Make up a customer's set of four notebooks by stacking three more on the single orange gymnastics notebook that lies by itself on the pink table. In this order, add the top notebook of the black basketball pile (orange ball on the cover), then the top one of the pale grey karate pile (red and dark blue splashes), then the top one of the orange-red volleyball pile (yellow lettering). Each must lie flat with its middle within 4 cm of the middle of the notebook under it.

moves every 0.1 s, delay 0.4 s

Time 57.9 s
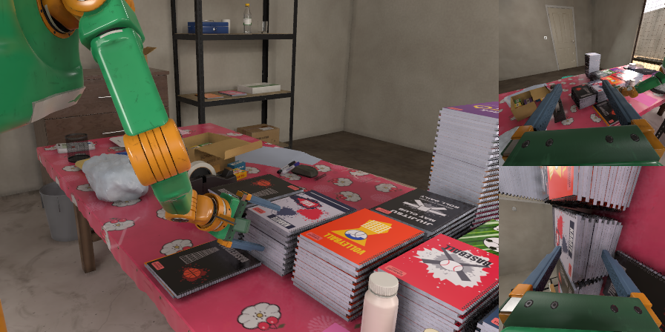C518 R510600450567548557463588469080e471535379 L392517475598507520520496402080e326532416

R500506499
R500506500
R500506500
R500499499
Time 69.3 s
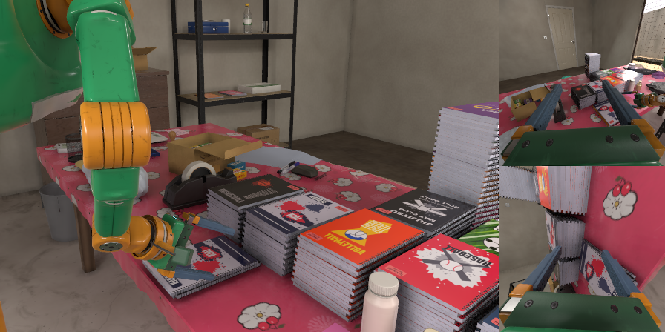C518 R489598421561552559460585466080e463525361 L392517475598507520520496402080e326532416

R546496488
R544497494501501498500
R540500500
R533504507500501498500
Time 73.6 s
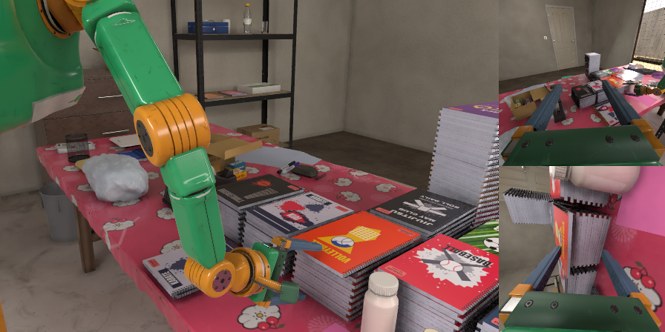C518 R527600409568540562470592474080e477526369 L392517475598507520520497402080e326532416

R504492504
hold
hold
hold
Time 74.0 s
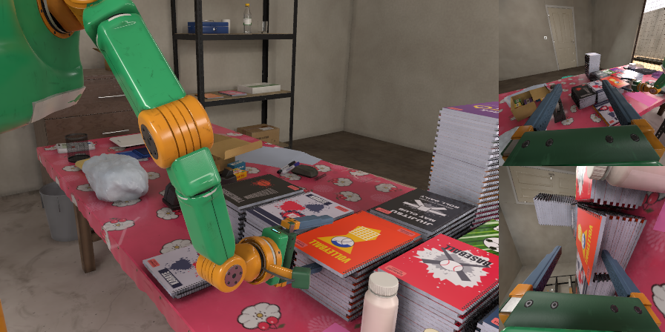C518 R533589414572522566483597486080e478527372 L392517475598507520520496402080e326532416

hold
hold
hold
R499499500
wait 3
R500500500500500499460
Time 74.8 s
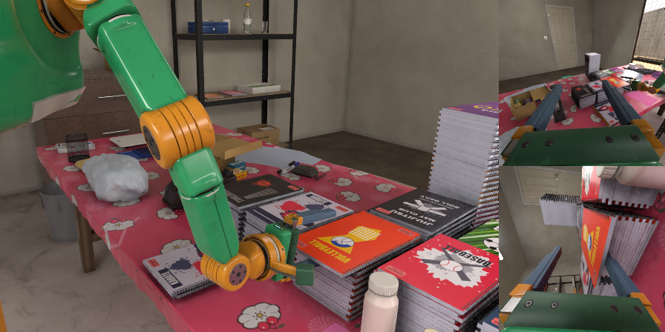C518 R535587415572519566485598489080e478527372 L392517475598507520520496402080e326532416

R500500500500500500460
R500500500500500500460
R499500500500500500460
R499500500500500500472
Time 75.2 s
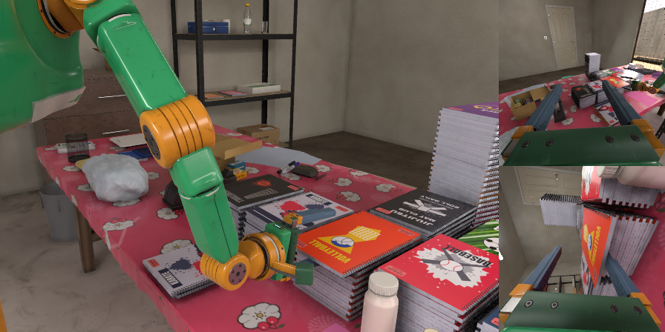C518 R534587415572518566485598489078e478527372 L392517475598507520520497402080e326532416

hold
hold
hold
hold
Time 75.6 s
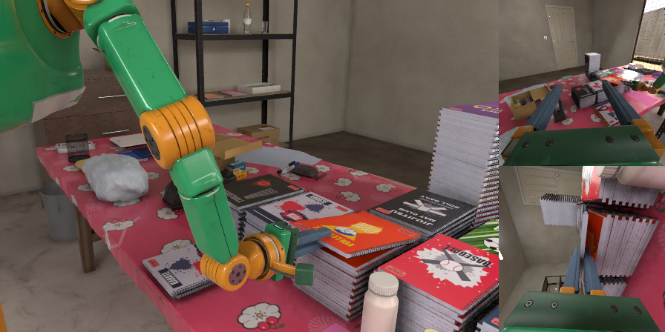C518 R534587415572519566485598489006e478527372 L392517475598507520520497402080e326532416

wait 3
R499499500
hold
hold
R497494498
R493488496
R485483494
R477479494
R467482499
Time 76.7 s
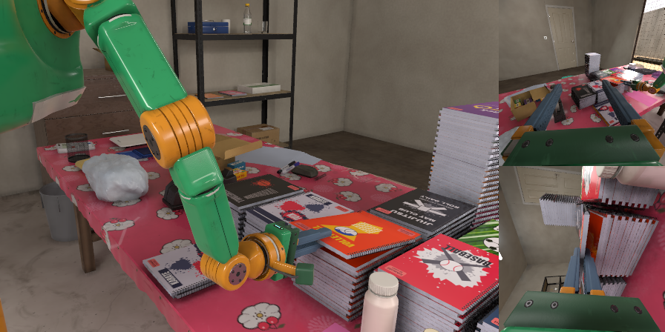C518 R534587415572519566485598488006e478527372 L393517475598507520520497402080e326532416

R459489505
R453494510501499500500
R449497513500499501500
R449499514499499501500
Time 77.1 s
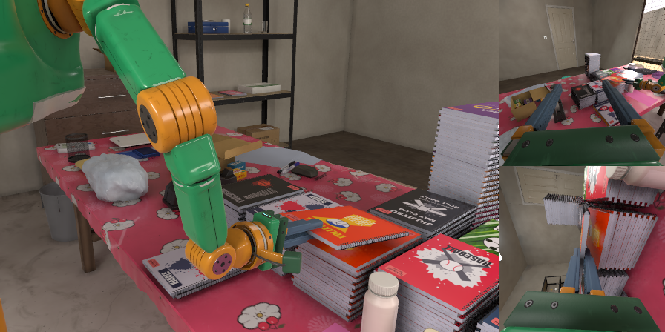C518 R528581413573520566485598488006e479519364 L393517475598507520520497402080e326532416

R449500514
R448500514500499500500
R449500514500499501500
R449501514499499501500
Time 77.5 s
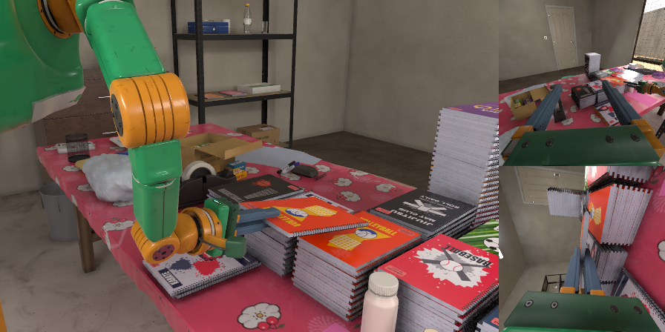C518 R508578417573520566484598488006e472518359 L392517475598507520520497402080e326532416

R450502514499499501500
R455506514499499502500
R461513514499499502500
R473523514498499503500
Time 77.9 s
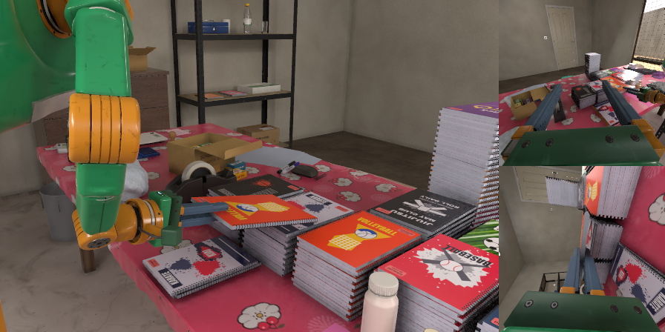C518 R485577424572522565483598487006e460523359 L392517475598507520520496402080e326532416

R483532513497499504500
R490536512497499505500
R493535511497499505500
R495526507497500503500
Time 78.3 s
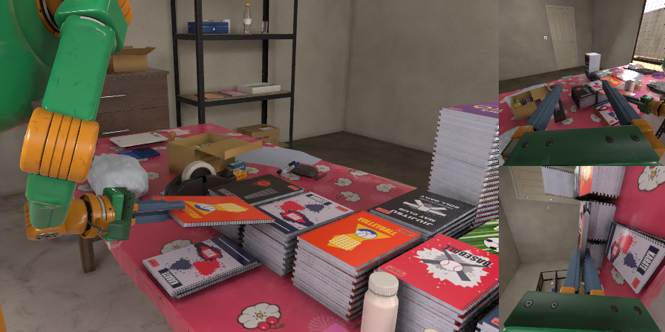C518 R466580430572524565481597485006e447529363 L392517475598507520520496402080e326532416

R496516504498500502500
R498508502
hold
hold
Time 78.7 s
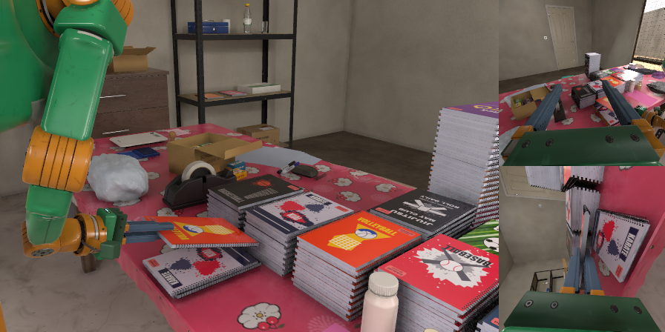C518 R460594436570531565475595482006e442536374 L392517475598508520520496402080e326532416

R501500499500500500500
hold
R500500500500500500540
R500500500500500500540
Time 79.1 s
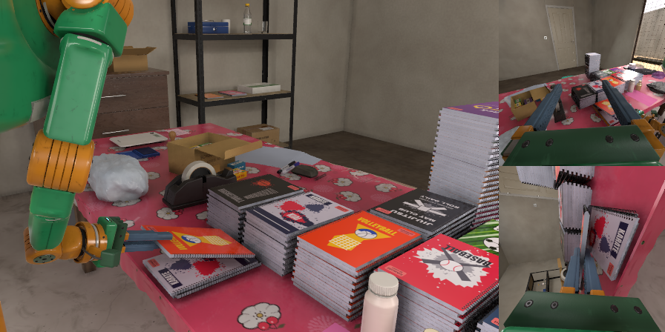C518 R459599437569533564473594480006e440538377 L392517475598507520520496402080e326532416

R501500500500500500540
R501500500500500500540
R500500499500500500530
hold
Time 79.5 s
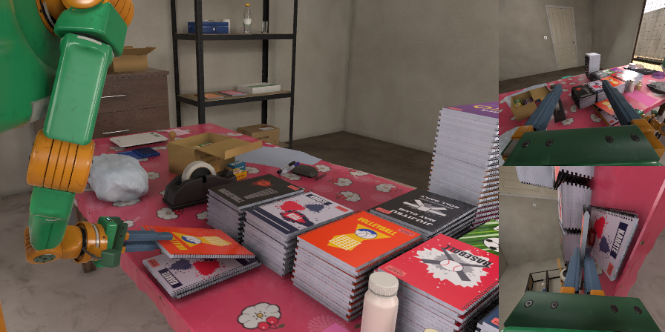C518 R459599437569534564473594479010e441538377 L392517475598507520520496402080e326532416

R501500500
R504502502499500502500
R506504504497500504500
R508506505495500506500
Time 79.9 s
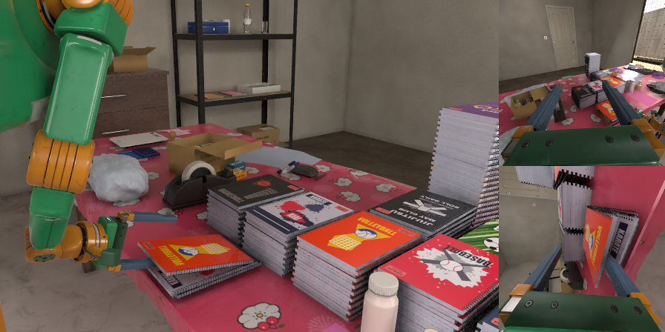C518 R459599437569534564473594479080e441538377 L392517475598507520520496402080e326532416

R509507505494500508500
R503507502495500507500e501496492
R495507496496499506500e496496493
R490508491496499505500e496496495
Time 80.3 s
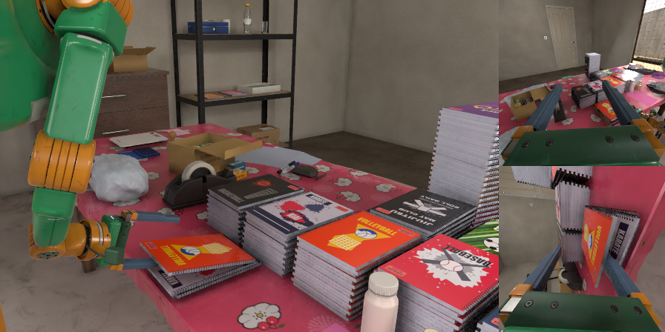C518 R460599438568537563470593477080e442537376 L392517475598507520520496402080e326532416

R487508489496500505500
R485506488497500504500
R485502487497500503500
R486492488
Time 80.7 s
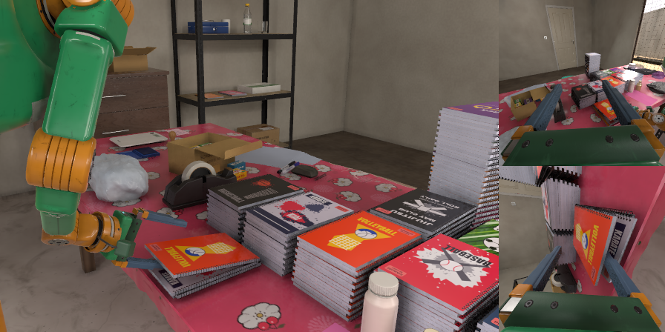C518 R461603438563549560461587470080e443536372 L392517475598507520520496402080e326532416

R488482490
R493479493
R497482496
R499489499
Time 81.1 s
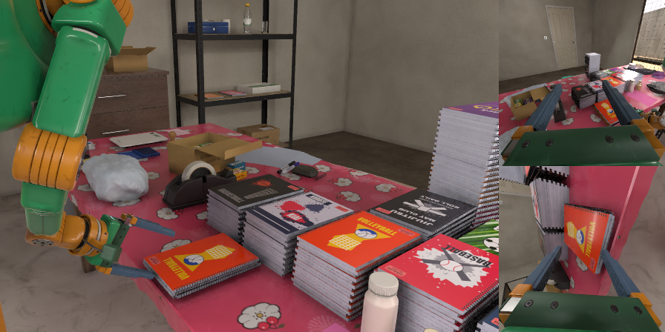C518 R455605433560556557456583465080e440534370 L392517475598507520520496402080e326532416

hold
hold
hold
hold
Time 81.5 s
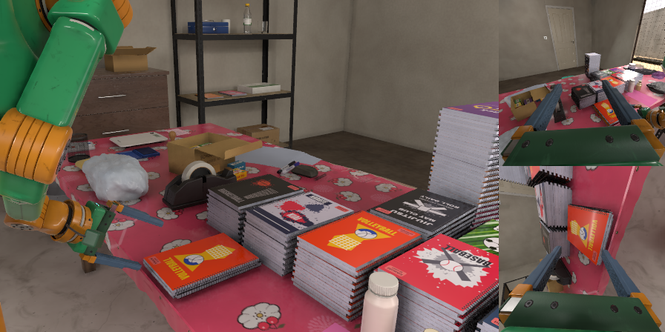C518 R451596430560557557455582465080e439529364 L392517475598507520520496402080e326532416

hold
R502501500
hold
hold
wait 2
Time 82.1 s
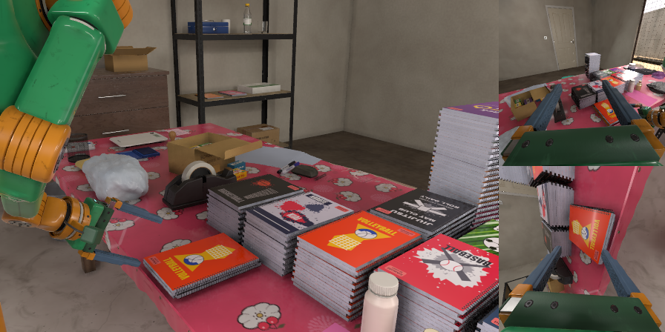C518 R451595430560556557456583465080e438529364 L392517475598507520520496402080e326532416

hold
hold
hold
hold
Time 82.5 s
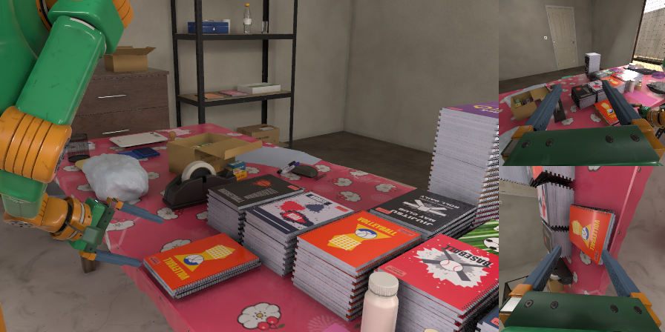C518 R451596430560556557456583465080e439529364 L392517475598507520520496402080e326532416

hold
hold
hold
hold
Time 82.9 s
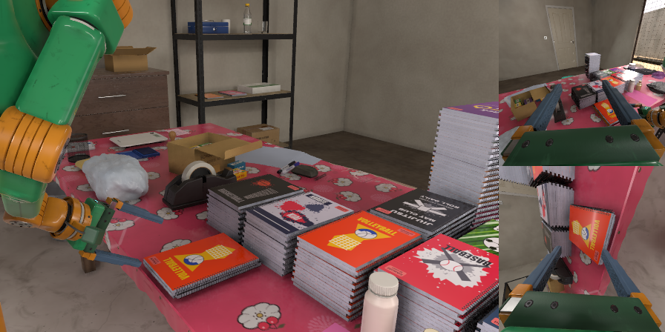C518 R451596430560556557456583465080e439529364 L392517475598507520520496402080e326532416

done
